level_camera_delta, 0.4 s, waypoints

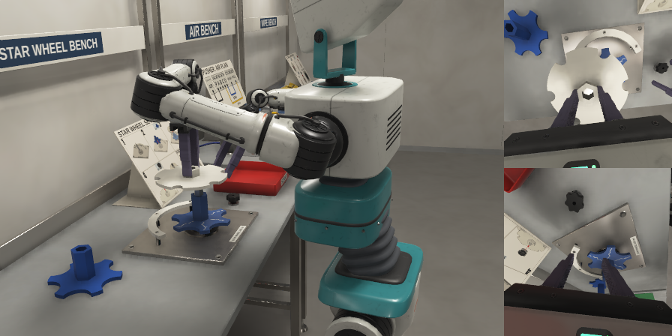R -113 481 1477, -47 83 -31, 56 0 -83, 66. L -177 397 1247, -1 100 1, 26 0 97, 44. Base. Camera 629, -1 31 95, 100 3 0

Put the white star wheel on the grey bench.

R452450381532485458500 L491565362499500499487 B500500500
